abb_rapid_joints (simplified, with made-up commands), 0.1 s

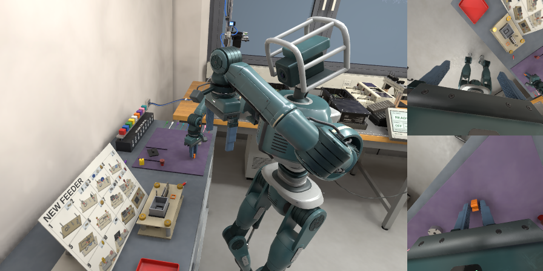R joints 44 102 -87 121 -106 49 -95, 232 -458 33, 0 0 -100, 86 50 0, 24. L joints 118 27 -77 88 -63 115 -109, 403 105 476, 0 0 -100, 0 -100 0, 110. Torso joints 453. Base. Camera 721 656 824, -39 -79 -48, -91 41 5
T_ROB_R: MoveAbsJ [43.6,101.7,-86.6,120.7,-106.5,49.5,-94.7], v10, fine, tool0;
T_ROB_R: g_MoveTo 24.0;
T_ROB_L: MoveAbsJ [118.5,26.8,-76.5,88.4,-62.8,115.2,-109.1], v10, fine, tool0;
T_ROB_L: g_MoveTo 110.0;
Set_torso [452.9];
Set_base [0.0,0.0,0.0];

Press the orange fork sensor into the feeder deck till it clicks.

T_ROB_R: MoveAbsJ [43.3,101.1,-86.9,120.3,-107.0,49.0,-94.4], v30, fine, tool0;
Set_base [0.0,0.1,0.0];
